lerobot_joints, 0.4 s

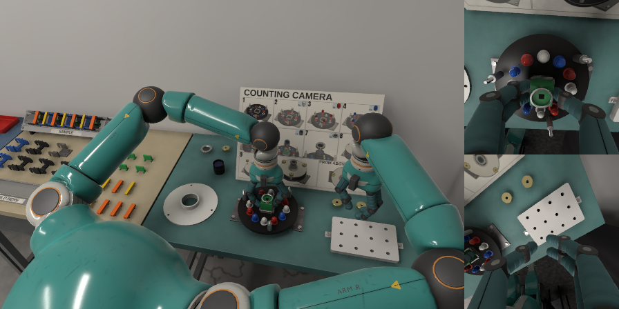R joints 121 85 -75 100 -74 97 -36, 513 -300 136, 0 0 -100, -18 -98 0, 13, tips 0 -15 146, 12 15 146, -12 15 147. L joints 137 31 -95 85 -68 77 8, 483 -70 60, 1 0 -100, 34 -94 0, 28, tips 0 23 145, 12 -23 147, -12 -23 147. Torso joints 359. Base. Camera -59 -406 789, 59 48 -65, 57 -82 -9
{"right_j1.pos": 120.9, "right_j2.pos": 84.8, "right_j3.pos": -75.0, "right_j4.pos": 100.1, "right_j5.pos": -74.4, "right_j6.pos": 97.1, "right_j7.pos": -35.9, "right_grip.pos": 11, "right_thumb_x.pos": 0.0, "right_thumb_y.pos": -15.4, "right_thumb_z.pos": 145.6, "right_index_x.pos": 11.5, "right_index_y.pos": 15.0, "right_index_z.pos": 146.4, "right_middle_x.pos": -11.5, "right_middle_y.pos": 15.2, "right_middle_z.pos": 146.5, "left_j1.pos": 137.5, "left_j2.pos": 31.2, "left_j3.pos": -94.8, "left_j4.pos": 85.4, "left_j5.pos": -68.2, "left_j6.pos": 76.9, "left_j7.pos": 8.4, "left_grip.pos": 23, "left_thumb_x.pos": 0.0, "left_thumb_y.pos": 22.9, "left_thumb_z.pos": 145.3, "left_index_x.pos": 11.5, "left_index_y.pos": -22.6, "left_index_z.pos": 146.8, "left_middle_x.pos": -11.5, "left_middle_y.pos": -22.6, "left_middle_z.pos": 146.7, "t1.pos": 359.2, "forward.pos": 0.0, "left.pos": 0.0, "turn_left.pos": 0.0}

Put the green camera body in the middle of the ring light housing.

{"right_j1.pos": 120.9, "right_j2.pos": 84.7, "right_j3.pos": -75.0, "right_j4.pos": 100.1, "right_j5.pos": -74.4, "right_j6.pos": 97.2, "right_j7.pos": -35.9, "right_grip.pos": 11, "right_thumb_x.pos": 0.0, "right_thumb_y.pos": -15.9, "right_thumb_z.pos": 145.8, "right_index_x.pos": 11.5, "right_index_y.pos": 14.8, "right_index_z.pos": 146.4, "right_middle_x.pos": -11.5, "right_middle_y.pos": 15.1, "right_middle_z.pos": 146.9, "left_j1.pos": 137.5, "left_j2.pos": 31.2, "left_j3.pos": -94.9, "left_j4.pos": 85.4, "left_j5.pos": -68.3, "left_j6.pos": 76.7, "left_j7.pos": 8.9, "left_grip.pos": 23, "left_thumb_x.pos": 0.0, "left_thumb_y.pos": 24.2, "left_thumb_z.pos": 145.3, "left_index_x.pos": 11.5, "left_index_y.pos": -23.7, "left_index_z.pos": 146.9, "left_middle_x.pos": -11.5, "left_middle_y.pos": -23.7, "left_middle_z.pos": 146.7, "t1.pos": 359.1, "forward.pos": 0.0, "left.pos": 0.0, "turn_left.pos": 0.0}
